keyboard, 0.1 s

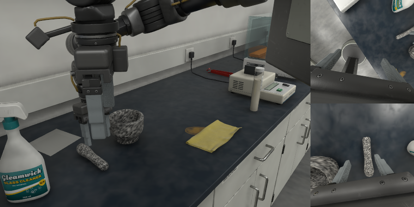R -186 406 692, 6 99 -10, -61 -4 -79, 66. L -90 187 395, 0 100 0, -4 0 100, 110. Camera 1293, -1 39 92, 100 1 0

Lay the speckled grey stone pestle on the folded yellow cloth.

R> a7 f4 i2 e2 j1 z8
